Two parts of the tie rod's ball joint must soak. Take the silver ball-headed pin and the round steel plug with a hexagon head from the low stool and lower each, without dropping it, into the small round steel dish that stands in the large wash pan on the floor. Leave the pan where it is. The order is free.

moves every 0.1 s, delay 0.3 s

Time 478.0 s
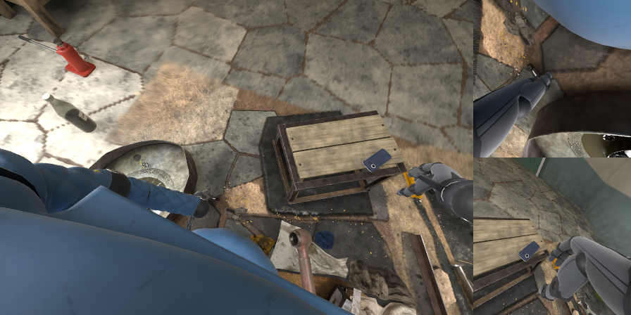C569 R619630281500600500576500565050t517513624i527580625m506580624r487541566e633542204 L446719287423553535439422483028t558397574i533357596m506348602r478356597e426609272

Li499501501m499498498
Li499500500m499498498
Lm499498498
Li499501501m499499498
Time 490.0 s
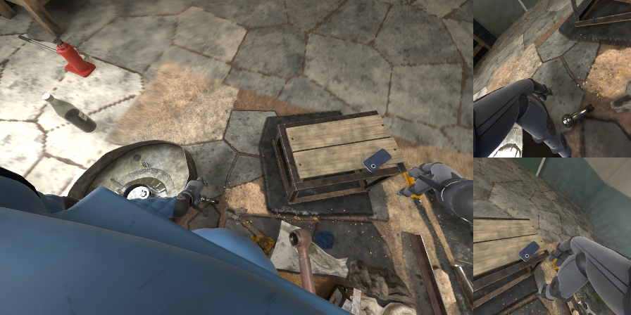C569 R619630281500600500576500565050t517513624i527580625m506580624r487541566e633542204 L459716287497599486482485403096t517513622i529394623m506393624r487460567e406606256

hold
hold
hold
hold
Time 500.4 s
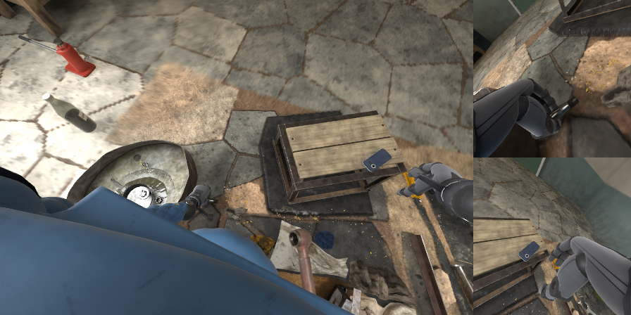C569 R619630281500600500576500565050t517513624i527580625m506580624r487541566e633542204 L463729285496599487476487404017t517470623i525437625m506437624r487458557e424612251

hold
hold
hold
hold
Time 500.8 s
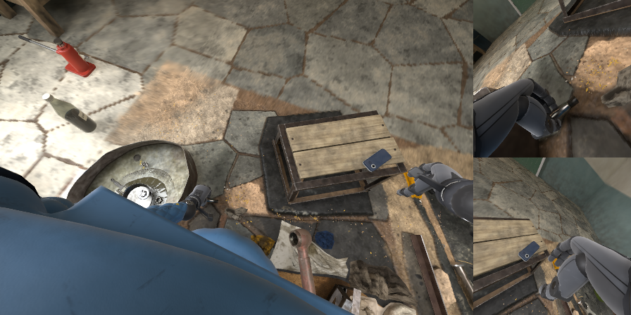C569 R619630281500600500576500565050t517513624i527580625m506580624r487541566e633542204 L463729285496599487476487404017t517470623i525437625m506437624r487458557e424612251

hold
hold
hold
hold
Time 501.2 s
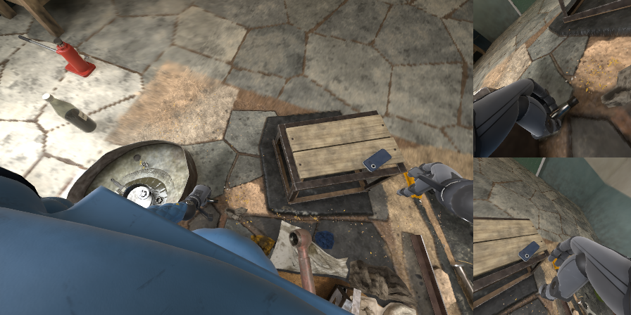C569 R619630281500600500576500565050t517513624i527580625m506580624r487541566e633542204 L463729285496599487476487404017t517470623i525437625m506437624r487458557e424612251

hold
hold
hold
hold
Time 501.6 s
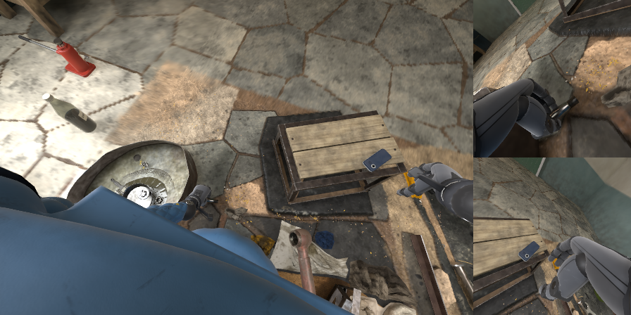C569 R619630281500600500576500565050t517513624i527580625m506580624r487541566e633542204 L463729285496599487476487404017t517470623i525437625m506437624r487458557e424612251

hold
hold
hold
hold
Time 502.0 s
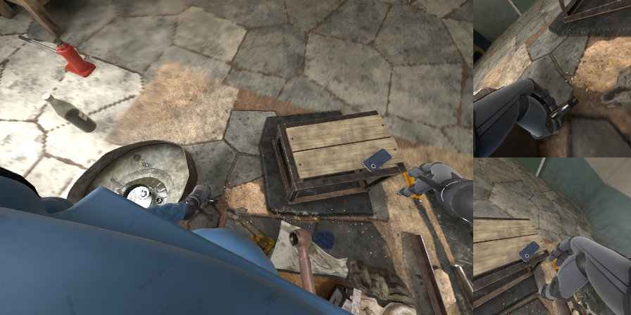C569 R619630281500600500576500565050t517513624i527580625m506580624r487541566e633542204 L463729285496599487476487404017t517470623i525437625m506437624r487458557e424612251

hold
hold
hold
hold
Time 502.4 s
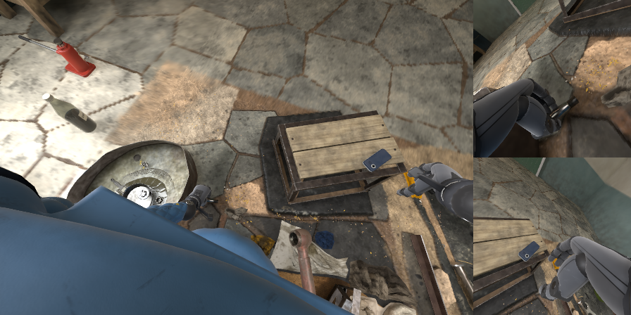C569 R619630281500600500576500565050t517513624i527580625m506580624r487541566e633542204 L463729285496599487476487404017t517470623i525437625m506437624r487458557e424612251

hold
hold
hold
hold
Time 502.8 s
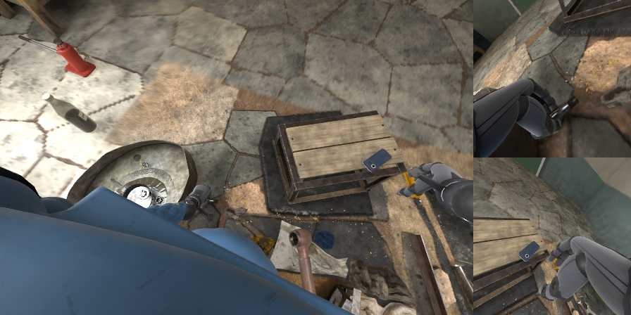C569 R619630281500600500576500565050t517513624i527580625m506580624r487541566e633542204 L463729285496599487476487404017t517470623i525437625m506437624r487458557e424612251

hold
hold
hold
hold
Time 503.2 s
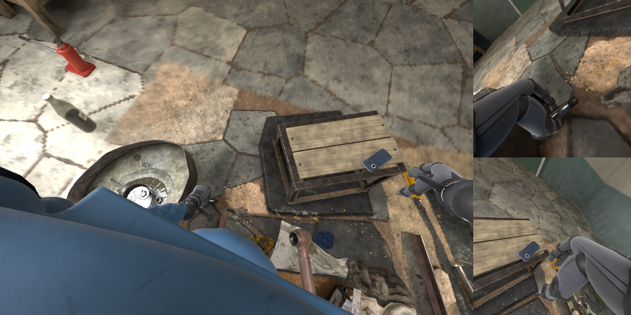C569 R619630281500600500576500565050t517513624i527580625m506580624r487541566e633542204 L463729285496599487476487404017t517470623i525437625m506437624r487458557e424612251

hold
hold
hold
hold
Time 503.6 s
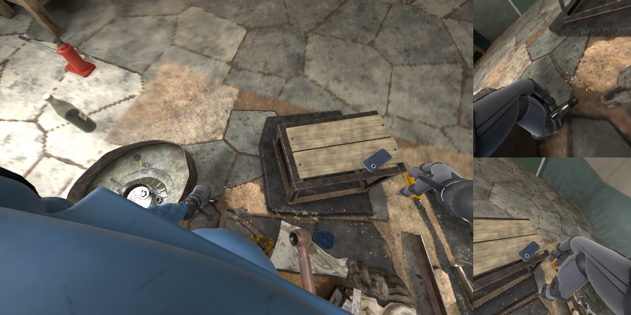C569 R619630281500600500576500565050t517513624i527580625m506580624r487541566e633542204 L463729285496599487476487404017t517470623i525437625m506437624r487458557e424612251

hold
hold
hold
Li499511496m500508497r500499499
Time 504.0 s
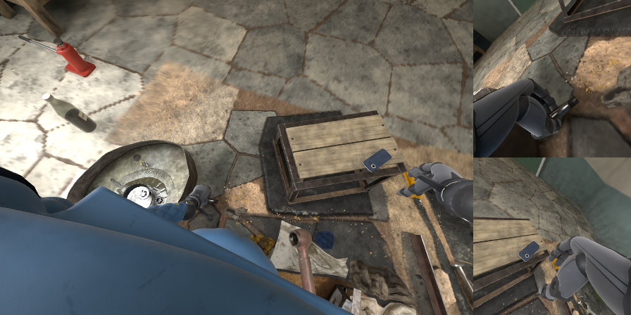C569 R619630281500600500576500565050t517513624i527580625m506580624r487541566e633542204 L463729285496599487476487404017t517470623i525437625m506437624r487458557e424612251

hold
hold
hold
hold
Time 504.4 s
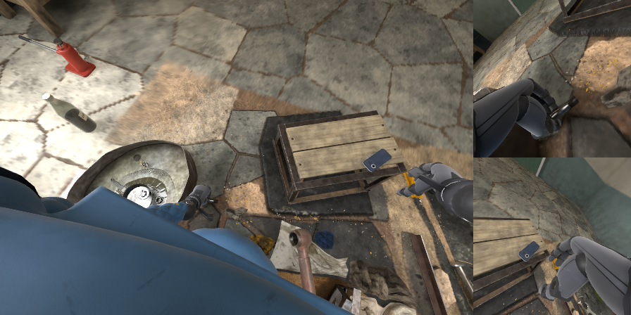C569 R619630281500600500576500565050t517513624i527580625m506580624r487541566e633542204 L463729285496599487476487404017t517470623i525438624m506437624r486457557e424612251

hold
hold
hold
hold
